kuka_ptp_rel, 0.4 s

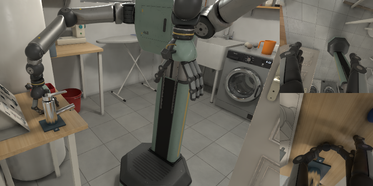R joints 87 35 -119 67 -60 9 -77, 610 -328 19, 0 0 -100, -92 -38 0, 19, tips 0 -19 144, 23 78 145, 0 17 146, -23 77 145. L joints 153 55 -141 124 -77 29 -123, 422 332 332, 0 0 -100, 0 -100 0, 126, tips 0 76 145, 23 -74 147, 0 -74 147, -23 -74 147. Torso joints 779. Base. Camera 913 622 573, -67 -60 -44, -68 73 5

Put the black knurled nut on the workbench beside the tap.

R: PTP_REL {A1 0.07, A2 0.03, A3 -0.09, A4 0.14, A5 0.02, A6 0.01, A7 -0.34}
R: GRIP(21.7)
R: SET_thumb({thumb_x 0.0, thumb_y -23.0, thumb_z 9.1})
R: SET_middle({middle_x 0.0, middle_y 31.7, middle_z 15.3})
